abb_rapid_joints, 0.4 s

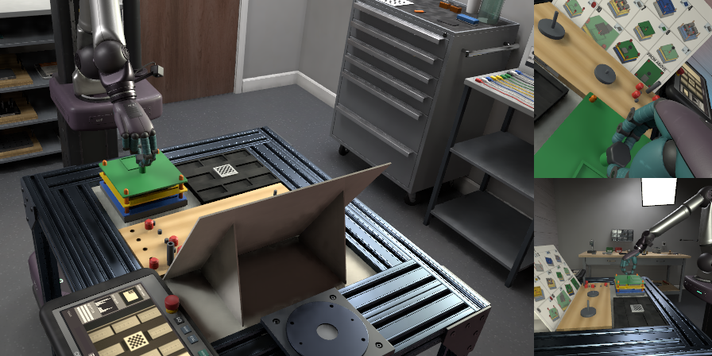R joints 0 12 -12 114 34 22 -44, 519 -41 962, -1 0 -100, 100 9 -1, 22, tips 15 27 124, 24 64 125, 6 64 125, -10 43 56, -22 42 51. Torso joints 615. Base. Camera 1597 -444 1643, -69 49 -53, 53 84 9
MoveAbsJ [-0.3,11.7,-12.5,114.1,34.0,22.3,-44.3], vmax, fine, tool0;
g_MoveTo 21.6;
Set_thumb [14.5,27.4,124.2];
Set_index [24.1,63.6,124.9];
Set_middle [5.8,64.4,125.1];
Set_ring [-10.1,42.9,56.1];
Set_little [-21.9,41.9,51.1];
Set_torso [615.5];
Set_base [0.0,0.0,0.0];

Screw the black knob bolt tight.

MoveAbsJ [-38.0,14.6,-45.2,115.4,-2.1,18.9,20.4], vmax, fine, tool0;
g_MoveTo 7.0;
Set_thumb [17.2,41.0,121.1];
Set_index [22.9,57.3,123.1];
Set_middle [5.5,59.0,123.1];
Set_ring [-10.2,42.6,56.0];
Set_little [-21.5,42.0,51.2];
Set_base [0.0,-0.1,0.0];
